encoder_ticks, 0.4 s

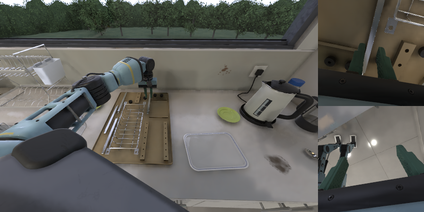R joints 125 79 -74 123 108 -111 36, 354 -381 1107, 0 0 -100, 20 -98 0, 90. L joints 103 31 -74 45 78 -94 -141, 648 351 919, -5 -2 -100, -43 90 0, 22. Torso joints 437. Base. Head 26 43. Camera 171 37 1354, 65 33 -68, 45 -90 0
3466,2948,1200,3452,3272,788,2460,90,3219,2398,1206,2562,2938,984,441,22,437,0,0,2048,2349,2538

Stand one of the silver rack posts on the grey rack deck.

3467,2948,1202,3452,3273,787,2460,90,3205,2398,1168,2558,2961,1024,435,22,437,0,0,2048,2350,2538
